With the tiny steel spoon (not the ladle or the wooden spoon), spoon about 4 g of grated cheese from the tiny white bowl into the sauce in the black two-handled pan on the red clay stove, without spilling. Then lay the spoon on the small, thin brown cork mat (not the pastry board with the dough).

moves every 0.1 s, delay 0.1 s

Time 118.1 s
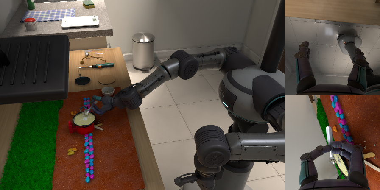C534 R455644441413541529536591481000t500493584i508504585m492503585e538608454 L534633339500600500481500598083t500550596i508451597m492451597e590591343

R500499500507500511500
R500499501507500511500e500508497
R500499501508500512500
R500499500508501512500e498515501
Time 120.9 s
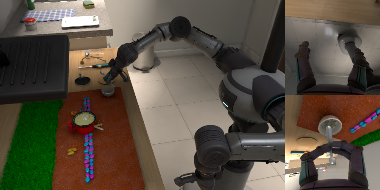C534 R466642485451585520434479428000t500493584i508504585m492503585e537592497 L534633339500600500481500598083t500550596i508451597m492451597e590591343

R493511537480539502500
R492512537481538503500
R492513536483536504500
R493514534485533504500
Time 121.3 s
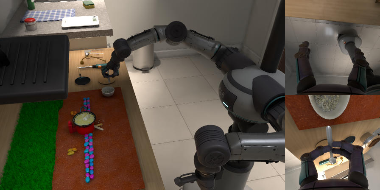C534 R463648501459589519409462485000t500493584i508504585m492503585e534600500 L534633339500600500481500598083t500550596i508451597m492451597e590591343

R494515530487528505500
R495516526490522505500
R496516520493516505500
R497514514495511504500
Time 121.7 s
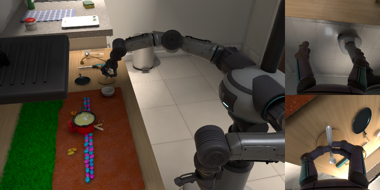C534 R461654514460590518414457527000t500493584i508504585m492503585e532609502 L534633339500600500481500598083t500550596i508451597m492451597e590591343

R499512508497506502500
R499509504498503501500
R499506502499502500500
R500505500
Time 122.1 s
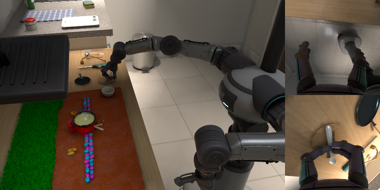C534 R460659517459590518418456537000t500493584i508504585m492503585e532614501 L534633339500600500481500598083t500550596i508451597m492451597e590591343

R500503500
R500501501
hold
hold
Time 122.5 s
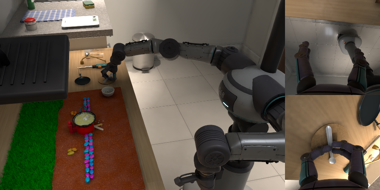C534 R460660517460590518418456537000t500493584i508504585m492503585e532615501 L534633339500600500481500598083t500550596i508451597m492451597e590591343

R501500500
hold
hold
R500499499
